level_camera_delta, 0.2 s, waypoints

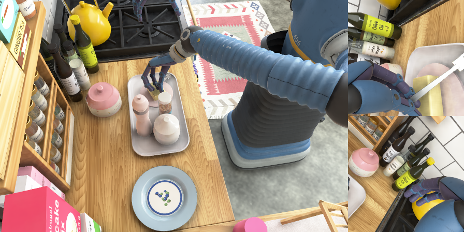R -46 573 806, 0 100 0, -99 0 -16, 116, tips 15 -27 139, 23 111 142, 6 111 142, -11 111 137. L -50 761 629, -14 92 -38, 94 0 -34, 9, tips 12 -30 144, 22 -46 141, 6 -62 142, -10 -62 137. Camera 1730, 1 83 55, 100 -1 0

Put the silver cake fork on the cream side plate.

R500500500500500500500 L500501510500500500501t500500500i499500499m500500500r500500500
